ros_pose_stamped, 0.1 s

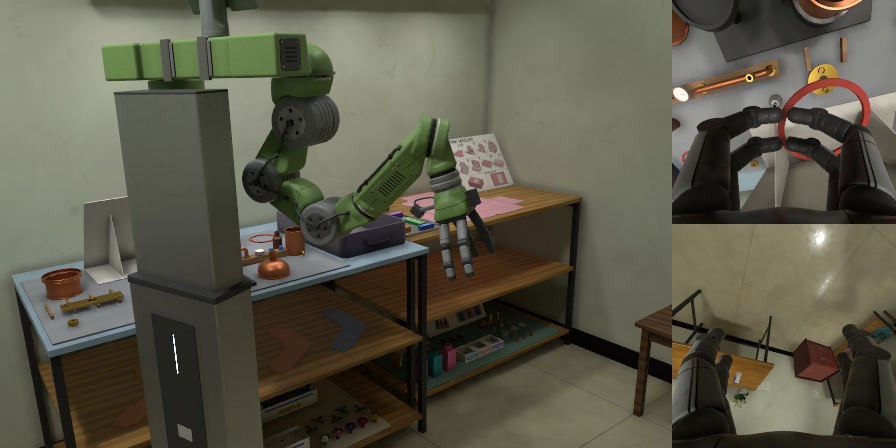R 105 -568 1069, 3 -34 -94, 100 8 0, 126, tips 18 -74 147, 18 74 147, -18 74 147, -18 -74 147. L 337 510 964, 1 0 -100, -80 60 -1, 3, tips 18 10 131, 18 -8 130, -18 -9 130, -18 10 131. Base. Camera -955 -977 1454, 80 55 -26, 56 -83 -4
right_pose: {position: {x: 0.1047, y: -0.5681, z: 1.0687}, orientation: {x: 0.667, y: 0.724, z: -0.117, w: 0.128}}
right_gripper: {position: 0.1261}
right_thumb: {thumb_x: 0.0184, thumb_y: -0.0739, thumb_z: 0.1466}
right_index: {index_x: 0.0184, index_y: 0.0737, index_z: 0.1467}
right_middle: {middle_x: -0.0184, middle_y: 0.0737, middle_z: 0.1467}
right_ring: {ring_x: -0.0184, ring_y: -0.0737, ring_z: 0.1467}
left_pose: {position: {x: 0.3367, y: 0.5100, z: 0.9644}, orientation: {x: -0.446, y: 0.895, z: 0.000, w: 0.006}}
left_gripper: {position: 0.0027}
left_thumb: {thumb_x: 0.0185, thumb_y: 0.0102, thumb_z: 0.1307}
left_index: {index_x: 0.0184, index_y: -0.0085, index_z: 0.1299}
left_middle: {middle_x: -0.0184, middle_y: -0.0090, middle_z: 0.1305}
left_ring: {ring_x: -0.0184, ring_y: 0.0098, ring_z: 0.1309}
base: {forward: 0.0000, left: 0.0000, turn_left: 0.000}

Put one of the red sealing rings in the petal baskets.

right_pose: {position: {x: 0.1047, y: -0.5681, z: 1.0686}, orientation: {x: 0.667, y: 0.725, z: -0.116, w: 0.127}}
right_thumb: {thumb_x: 0.0184, thumb_y: -0.0738, thumb_z: 0.1467}
right_index: {index_x: 0.0184, index_y: 0.0736, index_z: 0.1467}
right_middle: {middle_x: -0.0184, middle_y: 0.0736, middle_z: 0.1467}
right_ring: {ring_x: -0.0184, ring_y: -0.0736, ring_z: 0.1467}
left_pose: {position: {x: 0.2997, y: 0.4899, z: 0.9611}, orientation: {x: -0.646, y: 0.763, z: 0.000, w: 0.001}}
left_gripper: {position: 0.0000}
left_thumb: {thumb_x: 0.0186, thumb_y: 0.0073, thumb_z: 0.1289}
left_index: {index_x: 0.0184, index_y: -0.0045, index_z: 0.1277}
left_middle: {middle_x: -0.0184, middle_y: -0.0027, middle_z: 0.1278}
left_ring: {ring_x: -0.0184, ring_y: 0.0032, ring_z: 0.1278}
base: {forward: -0.0001, left: 0.0001, turn_left: 0.000}
